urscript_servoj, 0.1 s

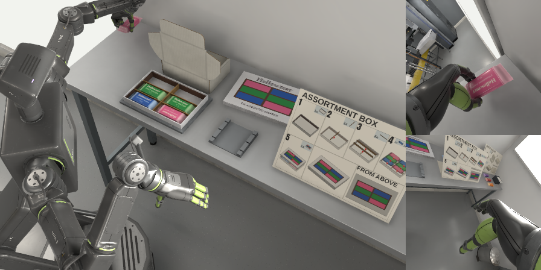R joints 98 73 -49 108 -94 105 -148, 409 -368 299, 0 0 -100, 100 0 0, 96, tips 15 -12 123, 21 106 124, 4 106 125, -13 107 122, -28 104 102. L joints 113 77 -122 55 67 -100 114, 323 739 61, 1 0 -100, 75 -66 1, 43, tips 15 -17 124, 24 -75 125, 7 -75 125, -10 -40 59, -21 -40 53. Torso joints 379. Base. Camera 374 -1019 1329, 10 64 -76, 98 -19 -3
servoj([1.7089, 1.2658, -0.8568, 1.8872, -1.6416, 1.8312, -2.5817]) # right
rq_move(0) # right
set_thumb([0.015, -0.012, 0.123]) # right
set_index([0.021, 0.106, 0.124]) # right
set_middle([0.004, 0.106, 0.125]) # right
set_ring([-0.013, 0.107, 0.122]) # right
set_little([-0.028, 0.104, 0.102]) # right
servoj([1.9685, 1.3356, -2.1377, 0.9611, 1.1630, -1.7410, 1.9869]) # left
rq_move(141) # left
set_thumb([0.015, -0.017, 0.124]) # left
set_index([0.024, -0.075, 0.125]) # left
set_middle([0.007, -0.075, 0.125]) # left
set_ring([-0.010, -0.040, 0.059]) # left
set_little([-0.021, -0.040, 0.053]) # left
set_torso([0.379])
set_base([0.000, 0.000, 0.0000])

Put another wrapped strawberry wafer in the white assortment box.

servoj([1.7085, 1.2654, -0.8572, 1.8863, -1.6424, 1.8306, -2.5822]) # right
servoj([2.0269, 1.4252, -2.1205, 1.0643, 1.0907, -1.7913, 1.9869]) # left
rq_move(181) # left
set_thumb([0.017, -0.049, 0.115]) # left
set_index([0.022, -0.059, 0.121]) # left
set_middle([0.006, -0.059, 0.120]) # left
set_ring([-0.010, -0.041, 0.057]) # left
set_little([-0.021, -0.041, 0.052]) # left
set_base([0.000, 0.000, -0.0003])
